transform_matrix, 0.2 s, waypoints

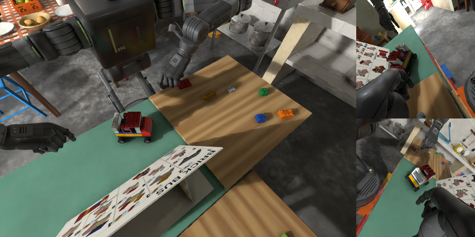R 369 -405 114, 0 0 -100, 17 98 0, 51, tips 15 1 124, 15 92 125, 6 43 74, -10 40 66, -22 39 59. L 350 43 89, -1 0 -100, -11 99 0, 35, tips 16 -12 112, 15 -81 112, 6 -43 74, -10 -40 65, -21 -39 59. Base. Camera 768 -229 592, -44 32 -84, 59 80 -1
right matrix: -0.985 0.175 0.002 0.369 0.175 0.985 0.002 -0.405 -0.002 0.003 -1.000 0.114; gripper: 0.051; thumb: 0.015 0.001 0.124; index: 0.015 0.092 0.125; middle: 0.006 0.043 0.074; ring: -0.010 0.040 0.066; little: -0.022 0.039 0.059
left matrix: -0.994 -0.107 -0.006 0.350 -0.107 0.994 -0.004 0.043 0.006 -0.003 -1.000 0.089; gripper: 0.035; thumb: 0.016 -0.012 0.112; index: 0.015 -0.081 0.112; middle: 0.006 -0.043 0.074; ring: -0.010 -0.040 0.065; little: -0.021 -0.039 0.059
base: 0.000 0.000 0.000

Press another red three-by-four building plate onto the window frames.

right matrix: -0.985 0.175 0.002 0.369 0.175 0.985 0.001 -0.406 -0.002 0.001 -1.000 0.113; index: 0.015 0.093 0.125; middle: 0.006 0.044 0.074; little: -0.021 0.040 0.058
left matrix: -0.994 0.111 -0.007 0.333 0.111 0.994 -0.002 0.094 0.007 -0.003 -1.000 0.064; gripper: 0.036; index: 0.016 -0.081 0.112; ring: -0.010 -0.041 0.066
